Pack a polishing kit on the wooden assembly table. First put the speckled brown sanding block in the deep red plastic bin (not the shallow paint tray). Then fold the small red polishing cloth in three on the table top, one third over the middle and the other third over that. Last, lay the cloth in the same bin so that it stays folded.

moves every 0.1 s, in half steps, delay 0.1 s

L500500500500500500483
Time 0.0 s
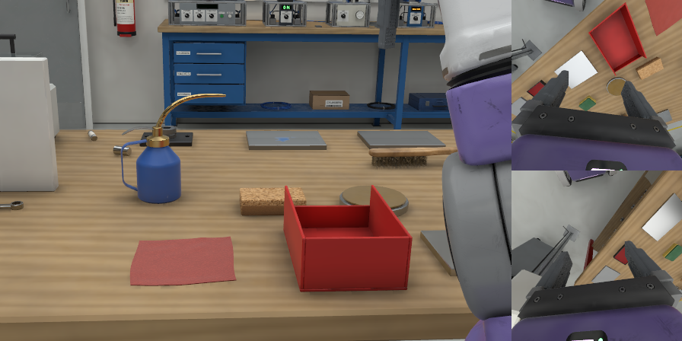C518 R639517390500600500425500566094e628470317 L553528448500600500425500566094e532470376

L497504503500502500500
L490510509502506501500
L479520520502510501500
L468534533504516501500
L458546544504524501500
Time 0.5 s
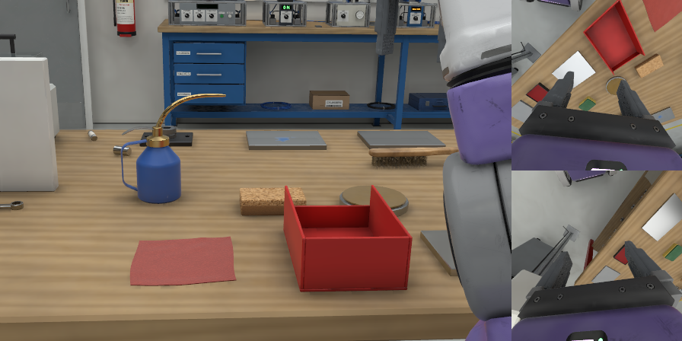C518 R639517390500600500425500566094e628470317 L548533453499600502430498572077e532471379

L448556553506530502500
L441560559507530505500
L441562559507532505500
L443562560507532503500
L442562561507532503500
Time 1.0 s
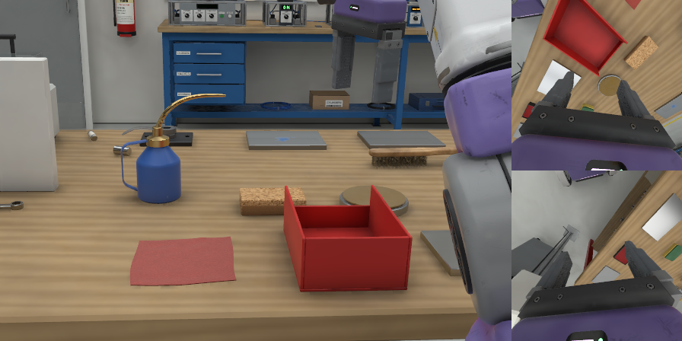C518 R639517390500600500425500566094e628470317 L534549468498600507454493589077e531479390

L440562561507534503500
L443564560507536503500
L445566558507538505500
L448568557509540505500
L451570556507530503500
